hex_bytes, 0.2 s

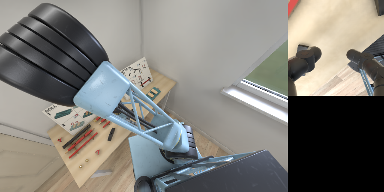R -181 803 321, 1 100 0, 100 -1 -1, 44, tips 0 -38 176, 30 125 157, 0 29 177, -30 122 159. Base. Camera 904, 0 81 59, 100 0 0

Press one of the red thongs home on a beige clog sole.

6286828117F180692CB948008348038008008008007FD806800800800800800800
